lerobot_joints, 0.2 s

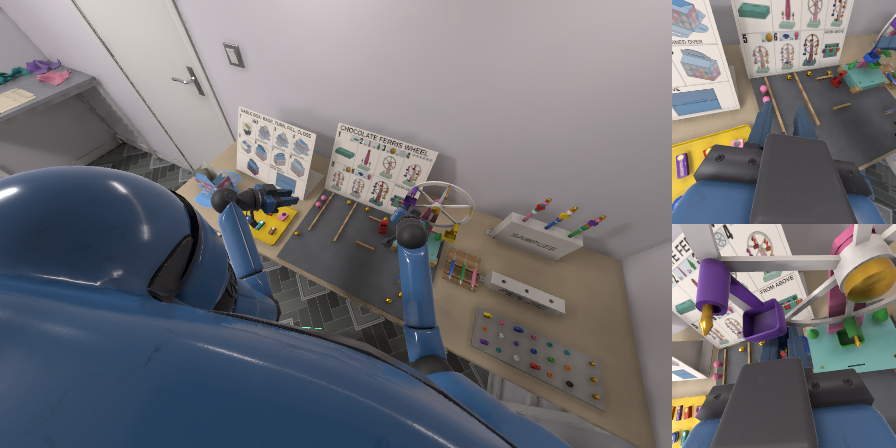R joints -28 11 102 -16 -60 40, 621 16 187, 80 16 -57, -3 -95 -30, 15. L joints 48 3 116 55 -94 -58, 483 393 217, 76 -38 -53, -45 -89 0, 33. Torso joints 710. Base. Camera 94 31 823, 49 24 -84, 44 -90 0
{"right_j1.pos": -28.5, "right_j2.pos": 10.8, "right_j3.pos": 102.3, "right_j4.pos": -16.2, "right_j5.pos": -60.3, "right_j6.pos": 39.9, "right_grip.pos": 16, "left_j1.pos": 48.3, "left_j2.pos": 3.0, "left_j3.pos": 116.0, "left_j4.pos": 55.3, "left_j5.pos": -93.8, "left_j6.pos": -57.7, "left_grip.pos": 35, "t1.pos": 710.4, "forward.pos": 0.0, "left.pos": 0.0, "turn_left.pos": 0.0}

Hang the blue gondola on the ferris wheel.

{"right_j1.pos": -27.9, "right_j2.pos": 11.9, "right_j3.pos": 100.7, "right_j4.pos": -15.7, "right_j5.pos": -59.7, "right_j6.pos": 39.4, "right_grip.pos": 10, "left_j1.pos": 48.3, "left_j2.pos": 3.0, "left_j3.pos": 116.1, "left_j4.pos": 55.3, "left_j5.pos": -93.8, "left_j6.pos": -57.7, "left_grip.pos": 35, "t1.pos": 710.4, "forward.pos": 0.1, "left.pos": 0.0, "turn_left.pos": 0.0}
